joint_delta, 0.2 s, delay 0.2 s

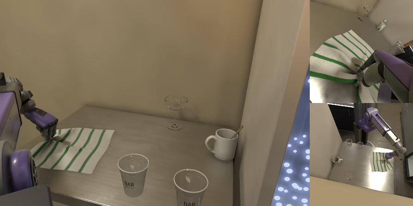R joints 3 84 144 -31 -100 115, 635 -127 42, 2 5 -100, -49 -87 -5, 0, tips 15 42 121, 17 54 121, 7 32 70, -8 28 65, -17 31 57. Torso joints 709. Camera -254 -112 526, 81 -44 -38, -47 -88 2

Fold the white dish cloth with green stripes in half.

R509516493496491484500t505531481i507468481m500500500r500500499l500500501
